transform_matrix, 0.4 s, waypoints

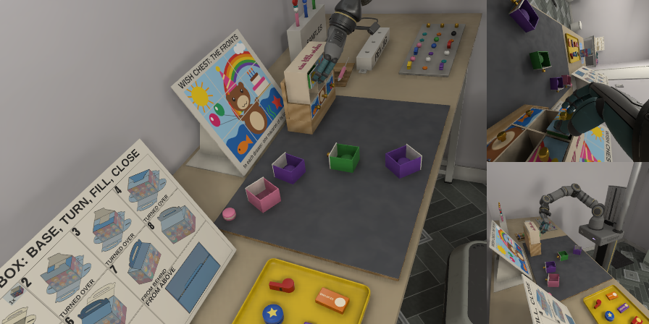R 593 20 166, 53 4 -85, -7 100 0, 24, tips 13 21 105, 18 57 105, 3 58 105. Base. Camera 311 948 677, 41 -68 -61, -91 -38 -19
matrix: -0.845 -0.071 0.530 0.593 -0.060 0.997 0.038 0.020 -0.531 0.000 -0.847 0.166; gripper: 0.024; thumb: 0.013 0.021 0.105; index: 0.018 0.057 0.105; middle: 0.003 0.058 0.105
base: 0.000 0.000 0.000

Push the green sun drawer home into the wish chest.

matrix: -0.844 -0.071 0.531 0.602 -0.060 0.998 0.037 0.019 -0.532 -0.001 -0.847 0.167; middle: 0.004 0.058 0.105
